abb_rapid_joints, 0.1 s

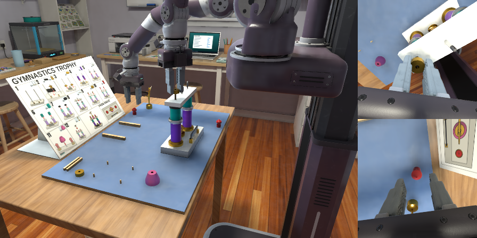R joints 0 90 -6 50 0 47 91, 602 -187 76, 0 0 -100, 100 -1 0, 42. L joints -29 15 35 116 0 14 164, 310 53 230, 0 0 -100, -70 -71 0, 23. Torso joints 806. Base. Camera 40 790 471, 30 -86 -40, -94 -33 0
T_ROB_R: MoveAbsJ [-0.3,90.0,-6.2,49.7,0.0,46.5,90.8], vmax, fine, tool0;
T_ROB_R: g_MoveTo 42.5;
T_ROB_L: MoveAbsJ [-28.5,14.6,35.3,116.1,0.0,14.0,164.1], vmax, fine, tool0;
T_ROB_L: g_MoveTo 23.4;
Set_torso [806.0];
Set_base [0.0,0.0,0.0];

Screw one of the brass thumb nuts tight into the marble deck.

T_ROB_L: MoveAbsJ [-28.5,14.9,35.6,115.9,0.0,13.5,164.1], vmax, fine, tool0;
T_ROB_L: g_MoveTo 0.5;
Set_base [0.0,-0.1,0.0];
